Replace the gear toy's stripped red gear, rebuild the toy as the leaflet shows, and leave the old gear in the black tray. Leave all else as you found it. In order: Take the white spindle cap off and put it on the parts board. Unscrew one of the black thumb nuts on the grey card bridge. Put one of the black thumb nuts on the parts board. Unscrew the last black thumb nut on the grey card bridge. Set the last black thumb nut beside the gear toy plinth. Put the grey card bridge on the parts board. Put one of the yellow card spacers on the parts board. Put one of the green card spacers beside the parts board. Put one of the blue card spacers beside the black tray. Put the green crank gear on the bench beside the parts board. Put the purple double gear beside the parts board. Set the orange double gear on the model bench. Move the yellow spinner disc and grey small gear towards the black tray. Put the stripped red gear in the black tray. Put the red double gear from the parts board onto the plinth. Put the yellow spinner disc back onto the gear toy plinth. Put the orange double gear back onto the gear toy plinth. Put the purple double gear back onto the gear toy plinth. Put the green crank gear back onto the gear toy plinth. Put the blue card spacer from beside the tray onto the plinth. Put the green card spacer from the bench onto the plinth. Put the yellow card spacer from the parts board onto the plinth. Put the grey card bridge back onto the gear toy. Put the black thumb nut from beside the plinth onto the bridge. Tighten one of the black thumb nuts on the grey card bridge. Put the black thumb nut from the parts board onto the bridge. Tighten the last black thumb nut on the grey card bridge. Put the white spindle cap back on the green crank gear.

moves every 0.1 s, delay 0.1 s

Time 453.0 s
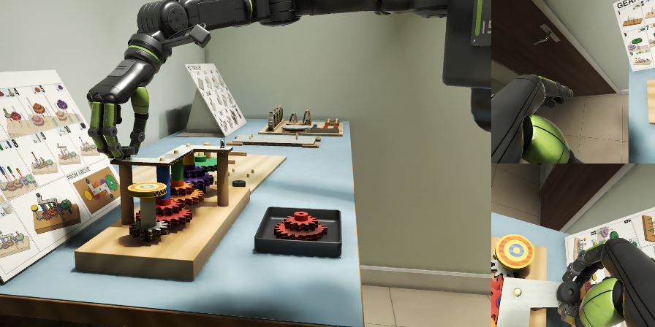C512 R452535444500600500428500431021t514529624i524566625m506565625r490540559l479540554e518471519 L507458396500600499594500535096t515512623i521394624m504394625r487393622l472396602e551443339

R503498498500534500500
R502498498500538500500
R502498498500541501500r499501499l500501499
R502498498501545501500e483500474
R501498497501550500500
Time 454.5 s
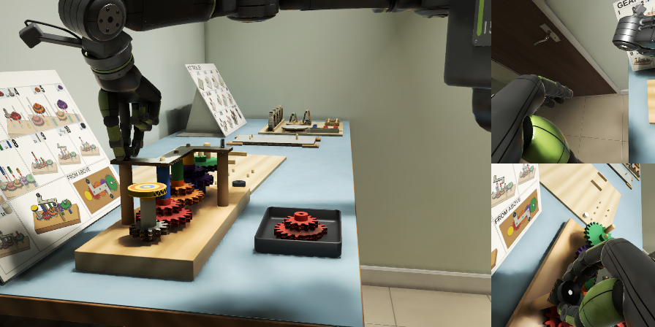C512 R453535444501600500527500596022t514529624i523566625m506565625r490543556l478542551e503473469 L508459396500600499594500535096t515512623i521394624m504394625r487393622l472396602e551443339

Ri499491497m500491497
hold
Rt504513496i499493498m500493497
R501498500500499500500t502506499i499497500m500497499
R501497500500497500500t500499500i500501500m500501500
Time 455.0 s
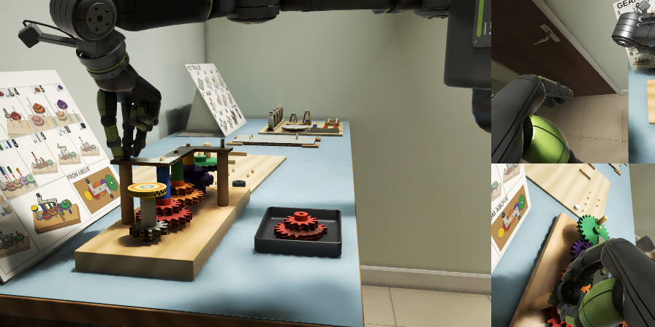C512 R453535445500600500532500595022t515528624i524566625m506565625r490543556l478542551e503474467 L508458396500600499594500535096t515512623i521394624m504394625r487393622l472396602e551443340

R501497500500496500500t500498500i500503500m500503500
R501498500500495500500t500496500i500505500m500505500
R501498499500479500500
R502498499500460501500i500501500m500503500r500499501l500499501e500488530
R503498500500450501500r500500503l500499504
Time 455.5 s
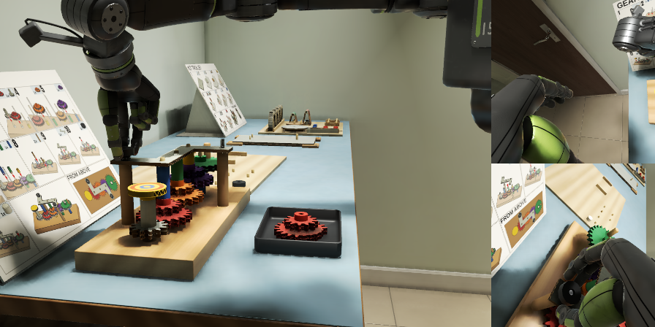C512 R453535444500600500507500600031t515524624i524571626m506570625r490543556l478542551e503473471 L507459396500600499594500535096t515512623i521394624m504394625r487393622l472396602e551443340

R503498500500447500500t500499500r500499504l500499503
R502499500500447500500r500499503l501498503e507490541
R502498499500447500500r500497504l501498503
R503498499500448500500i500501500r500498504l501499503e513493543
R502498500500448500500r500498503
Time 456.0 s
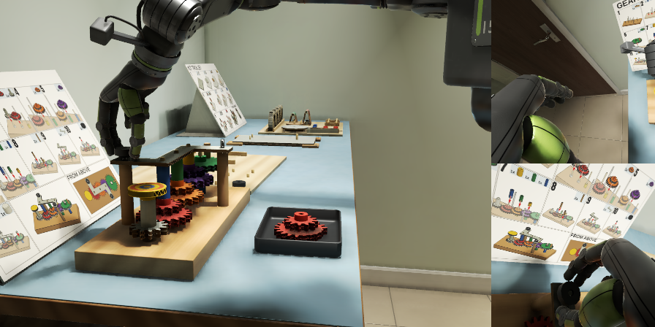C512 R453534444500600500414500551033t514523624i524570625m506571625r490540563l479538557e508465499 L508458396500600499594500535096t515512623i521394624m504394625r487393622l472396602e551443339

R502499500500447500500r500500502l500500502
R502500500500448500500r500500502e519500537
R501499500499453500500
R501498500499460500500r500501501e511495517
R500498500499463500500
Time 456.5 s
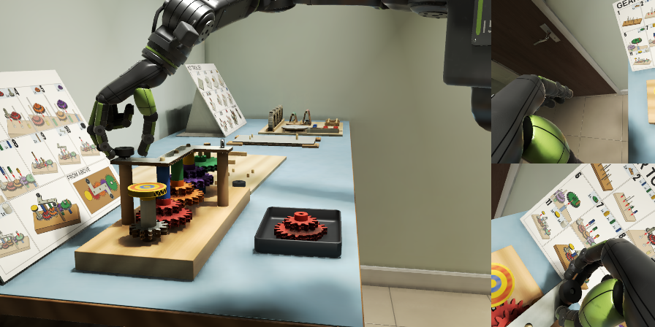C512 R453535444500600501407501463033t514523624i524571625m506571625r490540566l478538559e516464515 L508458396500600499594500535096t515512623i521394624m504394625r487393622l472396602e551443339

R500498500499466500500
R500499501500469500500
R500498500500470500500
R501498500500469500500e496518497
R501498499500466500500e495526493 Le500500501
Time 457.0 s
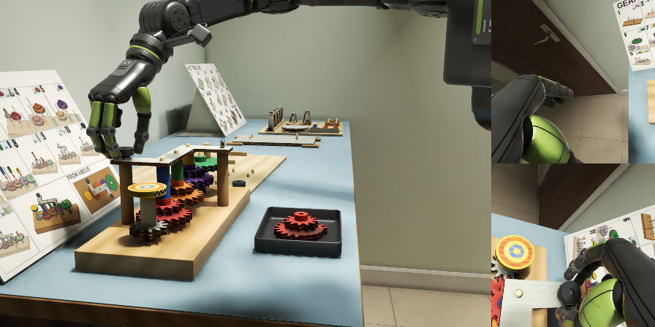C512 R453534444500600501440501420033t514523624i524571625m506571625r490540566l479539559e517466517 L507459396500600499594500535096t515512623i521394624m504394625r487393622l472396602e551443339

R501498500499464500500e493529487
R501499500499460500500
R501500499500454500500
R501499498500451501500
R501498498500452501500
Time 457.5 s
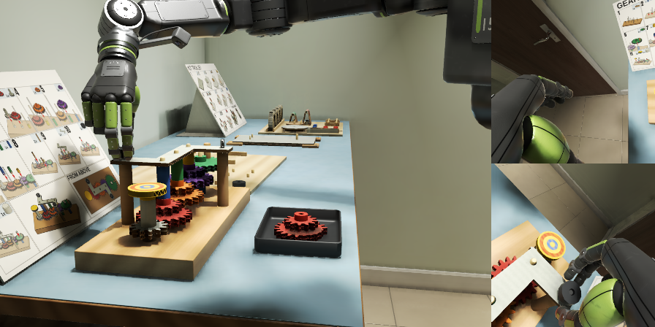C512 R453535444500600500513500401033t514523624i524571625m506571625r490540566l479539559e512477507 L507459396500600499594500535096t515512623i521394624m504394625r487393622l472396602e551443339

R502498499501457500500
R502498500501474500500
R502498500
hold
hold
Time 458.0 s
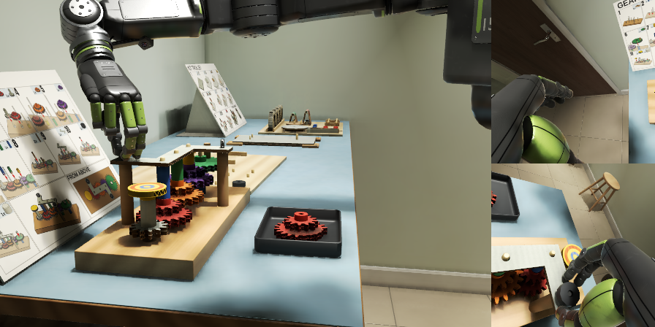C512 R453535443501600499559499419033t514523624i524571625m506571625r490540566l479539559e505479486 L507459396500600500594500535096t515512623i521394624m504394625r487393622l472396602e551443339

hold
R502498499
R502498498
hold
hold
